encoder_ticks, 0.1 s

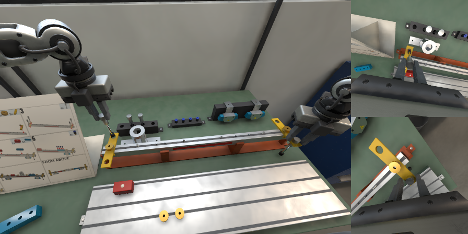R joints 70 92 -82 108 -93 78 46, 339 -460 113, 1 0 -100, -50 -87 0, 33. L joints 106 44 -103 105 -80 85 -121, 435 177 208, 0 0 -100, 0 -100 0, 19. Torso joints 447. Base. Head -7 46. Camera 120 -10 501, 69 -8 -72, -12 -99 0
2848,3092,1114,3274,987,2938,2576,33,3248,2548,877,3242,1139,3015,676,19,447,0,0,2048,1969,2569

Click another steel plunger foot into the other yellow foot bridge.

2848,3092,1114,3274,987,2938,2576,33,3240,2551,873,3249,1125,3003,680,0,447,0,0,2048,1969,2569
